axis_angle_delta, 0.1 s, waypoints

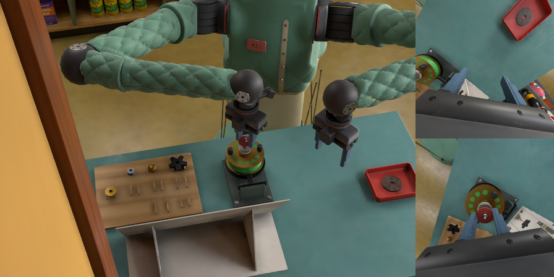R 623 -25 151, 0 0 -100, 50 86 0, 34. L 688 213 203, 0 0 -100, 61 79 0, 75. Camera 1808 104 1514, -65 -13 -75, -16 99 -4

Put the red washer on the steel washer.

right position: 0.0 0.0 -0.4; gripper: 3.0
left position: 0.0 0.0 0.0
